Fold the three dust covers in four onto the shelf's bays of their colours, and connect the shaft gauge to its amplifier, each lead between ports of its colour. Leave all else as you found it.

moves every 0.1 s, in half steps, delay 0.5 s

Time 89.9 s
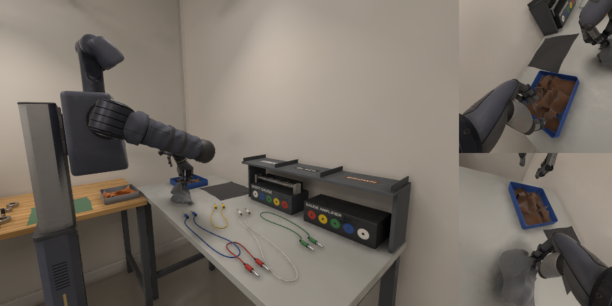C509 R431590544497599486522514597000t510547621i521552626m503556627r487547622l472549609e473534460 L407576606500600500400500495040t515481625i521426626m504425625r488425622l472423609e311513576

R487520522 L493500507
R486518518e475518511 L494498505500496500500
R492510509e483516507
Re493510501
hold
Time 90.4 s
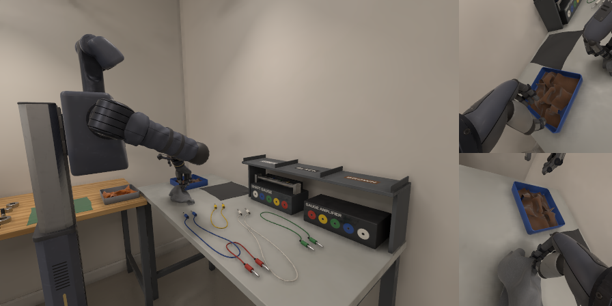C509 R427597551497599486522514597000t510547621i521552626m503556627r487547622l472549609e466536465 L405576609500600500401500489040t515481625i521426626m504425625r488425622l472423609e310513576

hold
hold
hold
Rt507516493i499487494m502491495r500503500l500502501
Rt505497500i500503499m501504498r499511501l498511502
